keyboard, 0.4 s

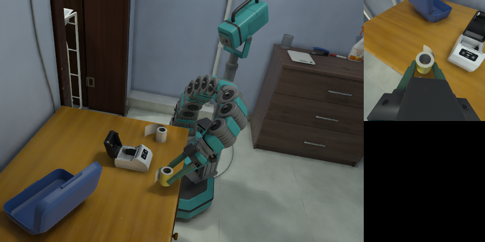R 54 722 733, -69 66 -29, -36 4 93, 42. Camera 1539, 8 56 83, 99 -14 0

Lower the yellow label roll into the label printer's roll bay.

> a17 r17 w11 k13 e5 l4 x7
